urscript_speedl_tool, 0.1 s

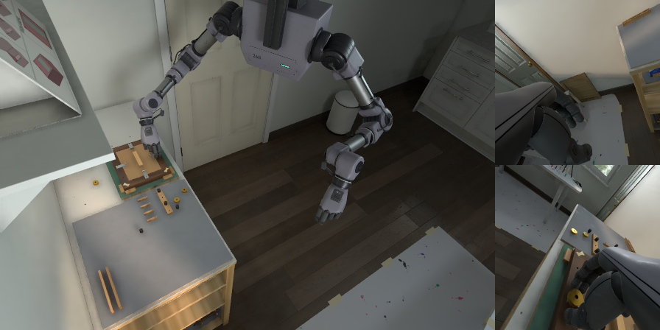R -354 1085 1057, 1 100 -3, 38 -4 -92, 31, tips 14 24 124, 23 71 125, 5 70 125, -12 41 59, -27 39 53. L 349 940 635, -1 100 0, 47 1 88, 34, tips 15 -23 124, 23 -71 125, 5 -71 125, -11 -40 66, -27 -38 60. Base. Camera 1142, 6 73 68, 100 -8 0

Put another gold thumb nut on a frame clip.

speedl(in_tool([0.000, 0.000, 0.000, 0.00, 0.00, 0.00]), a=5) # right
rq_move(170) # right
set_thumb([0.000, 0.000, 0.000]) # right
set_index([0.003, -0.013, 0.000]) # right
set_middle([0.000, 0.000, 0.000]) # right
set_ring([0.001, 0.010, 0.024]) # right
set_little([0.002, -0.009, 0.031]) # right
speedl(in_tool([0.000, 0.000, 0.000, 0.00, 0.00, 0.00]), a=5) # left
rq_move(165) # left
set_thumb([0.000, 0.000, 0.000]) # left
set_index([0.000, 0.000, 0.000]) # left
set_middle([0.000, 0.000, 0.000]) # left
set_ring([0.000, 0.000, 0.000]) # left
set_little([0.000, 0.000, 0.000]) # left
set_base([0.000, 0.000, 0.00])
